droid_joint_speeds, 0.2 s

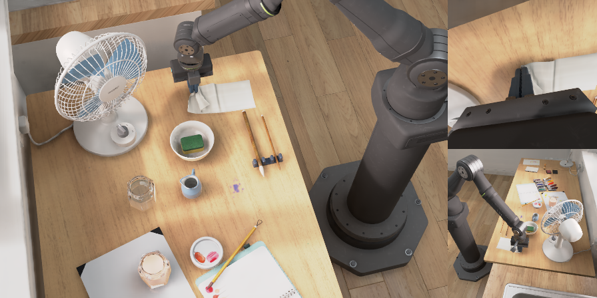R joints 22 56 75 0 48 68, 588 -228 18, 0 0 -100, -100 0 0, 2. Camera 730 806 1511, -11 -48 -87, -97 23 -1

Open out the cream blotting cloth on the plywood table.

[0.00, 0.01, -0.01, 0.00, 0.00, 0.00, 0.77]
